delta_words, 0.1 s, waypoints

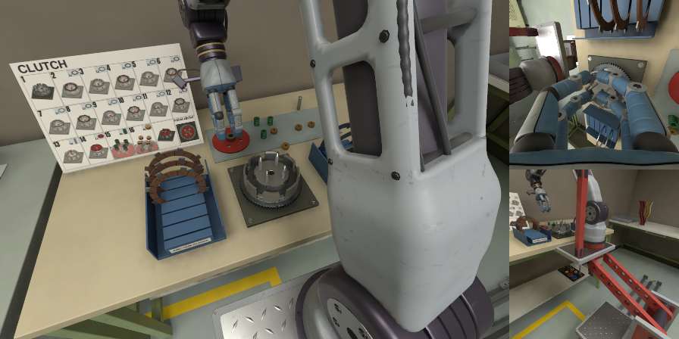R -58 327 396, 19 82 -54, -26 57 78, 6, tips 19 -11 146, 18 11 147, -18 11 146, -18 -11 146. Base. Head -19 49. Camera 1373, 0 76 65, 100 0 0

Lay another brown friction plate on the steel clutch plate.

R left 69 up 10 near 48 tipaway 10 tipleft 4 close 1t500500500i500500500m500500500r500501500 B500500500 E498500
